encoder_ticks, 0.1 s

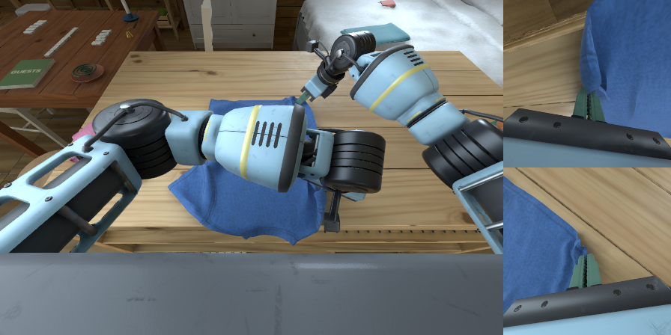R joints 99 23 -61 60 -111 72 -22, 716 -165 854, 32 31 -90, 77 -63 6, 4. L joints 107 -9 -90 96 58 -87 77, 400 -174 857, 32 -18 -93, 47 88 -1, 4. Torso joints 378. Base. Head 0 58. Camera 194 0 1265, 53 0 -85, 0 -100 0
3171,2312,1359,2732,788,2867,1795,4,3265,1941,1023,3138,2703,1053,2925,4,378,0,0,2048,2049,2708

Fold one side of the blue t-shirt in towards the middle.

3194,2301,1341,2733,781,2889,1743,1,3260,1970,1055,3167,2723,1048,2947,1,378,0,0,2048,2049,2708
